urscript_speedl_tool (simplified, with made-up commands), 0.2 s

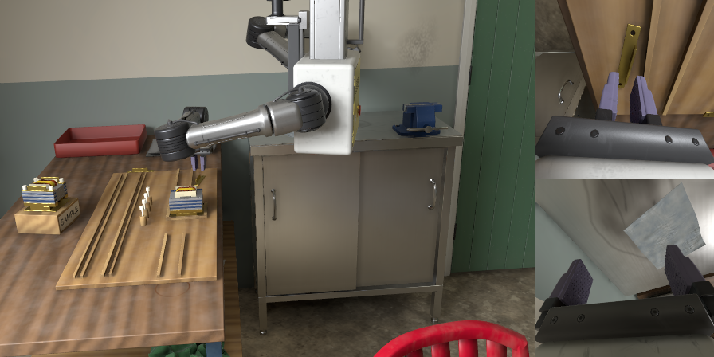R 266 421 2414, 0 100 0, -21 0 -98, 94. L -253 639 1876, 1 100 0, -99 1 12, 18. Base. Camera 703, -1 35 94, 100 2 0

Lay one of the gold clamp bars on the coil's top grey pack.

right: speedl(in_tool([0.000, 0.000, 0.000, 0.00, 0.00, 0.00]), a=5)
right: rq_move(0)
left: speedl(in_tool([0.000, 0.005, 0.006, 0.00, 0.00, 0.00]), a=5)
left: rq_move(206)
set_base([0.000, 0.000, 0.00])
